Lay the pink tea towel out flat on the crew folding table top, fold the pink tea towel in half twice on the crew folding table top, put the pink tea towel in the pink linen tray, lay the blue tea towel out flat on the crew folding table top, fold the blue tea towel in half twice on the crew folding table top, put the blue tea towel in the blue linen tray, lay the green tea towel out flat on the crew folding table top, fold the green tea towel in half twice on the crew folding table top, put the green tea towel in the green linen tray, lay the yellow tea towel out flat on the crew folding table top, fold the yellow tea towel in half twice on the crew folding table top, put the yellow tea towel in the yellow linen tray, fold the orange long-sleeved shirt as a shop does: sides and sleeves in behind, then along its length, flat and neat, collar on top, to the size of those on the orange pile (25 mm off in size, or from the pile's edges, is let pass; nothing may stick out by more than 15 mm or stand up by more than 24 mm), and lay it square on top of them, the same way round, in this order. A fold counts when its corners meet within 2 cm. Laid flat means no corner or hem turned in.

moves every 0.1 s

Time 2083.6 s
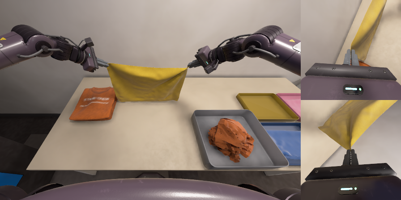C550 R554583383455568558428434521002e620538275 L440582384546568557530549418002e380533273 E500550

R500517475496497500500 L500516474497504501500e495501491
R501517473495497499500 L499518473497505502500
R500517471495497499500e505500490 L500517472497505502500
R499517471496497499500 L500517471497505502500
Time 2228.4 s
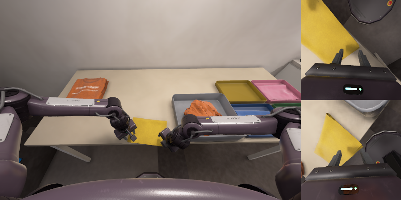C550 R517659308477592530556538427060e603572289 L467661316507600505421509439047e396560297 E500550

R500498491504500503500 L494499495
L496500497
L498501499500500500505
hold
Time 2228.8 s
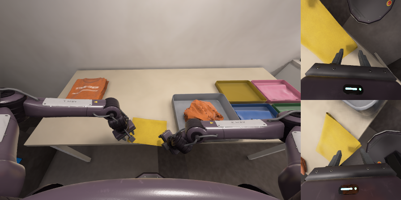C550 R518659307475591532556541428060e606572286 L466660315507600505421509440047e394559296 E500550

hold
hold
L499501499500500500505
L499501499500500500497
hold
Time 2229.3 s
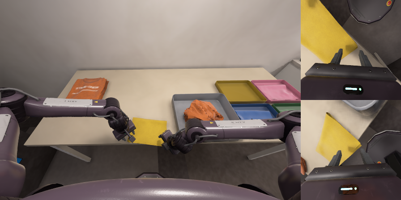C550 R518659307475591532556541428060e606572286 L466660315507600505421509440052e394559296 E500550

hold
R499502499
R501505498
R503510497
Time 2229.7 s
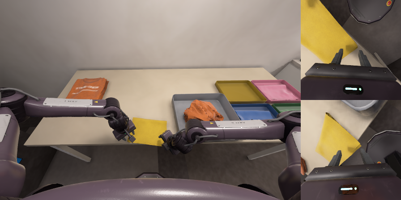C550 R518660307475591532556541428060e606572286 L466660315507600505421509440049e394559296 E500550

R503513496
R503516496
R503516497
R501514498
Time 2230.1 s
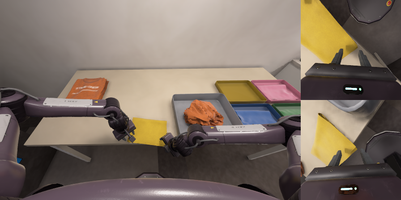C550 R520666306476591532556541428060e607574283 L466660315507600505421509440049e394559296 E500550

R498511500
R497509501
R496508501
R497506501
